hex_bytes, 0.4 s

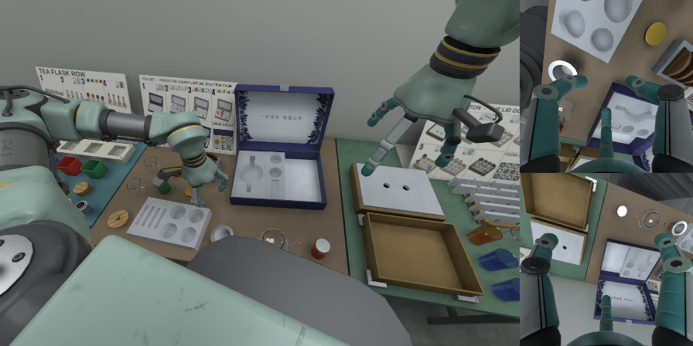R 252 278 271, 0 100 0, -93 0 37, 142, tips 0 -82 147, 71 41 147, -71 41 147. L -162 534 337, 0 100 0, -72 0 69, 64, tips 0 40 146, 35 -20 147, -35 -20 147. Base. Head 22 52. Camera 690, 0 80 61, 100 0 0

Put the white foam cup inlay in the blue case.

801805800807800800000800800800800800800800800800B379688357ED8099C88D2800800800800800800800800800800800800800800
